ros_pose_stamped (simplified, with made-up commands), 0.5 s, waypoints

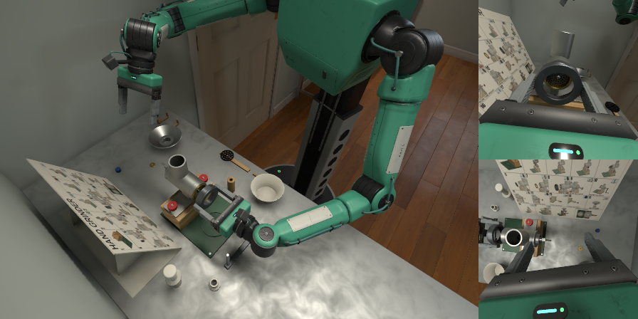R 672 -131 344, 40 22 -89, 50 -87 1, 93. L 606 114 162, 26 -97 0, -97 -26 0, 80. Base. Camera 788 507 864, -38 -51 -77, -81 58 2
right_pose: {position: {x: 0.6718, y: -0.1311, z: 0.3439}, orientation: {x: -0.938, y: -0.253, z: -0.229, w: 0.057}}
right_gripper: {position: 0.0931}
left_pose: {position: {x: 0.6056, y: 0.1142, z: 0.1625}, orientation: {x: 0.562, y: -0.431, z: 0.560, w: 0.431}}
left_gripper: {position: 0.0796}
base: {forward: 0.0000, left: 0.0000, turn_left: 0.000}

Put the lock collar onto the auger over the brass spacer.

right_pose: {position: {x: 0.6717, y: -0.1311, z: 0.3439}, orientation: {x: -0.938, y: -0.254, z: -0.229, w: 0.056}}
left_pose: {position: {x: 0.6046, y: 0.1120, z: 0.1622}, orientation: {x: 0.562, y: -0.431, z: 0.560, w: 0.431}}
left_gripper: {position: 0.0694}
